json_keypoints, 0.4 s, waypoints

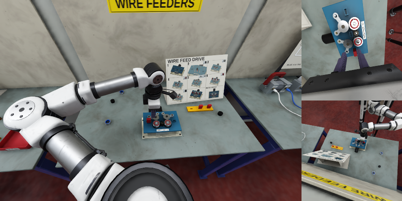R 596 -40 144, 0 0 -100, -100 0 0, 32. Base. Head -4 47. Camera 249 -5 598, 68 -5 -73, -7 -100 0
{"arm": {"points": [595.7, -39.8, 263.9, 621.8, -39.7, 143.9, 569.9, -39.8, 143.8]}, "base": [0.0, 0.0, 0.000], "head": [-0.068, 0.815]}

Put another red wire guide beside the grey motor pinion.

{"arm": {"points": [651.1, -195.0, 243.1, 677.2, -195.0, 123.1, 625.3, -195.1, 123.0]}, "base": [0.0, -0.1, 0.000]}
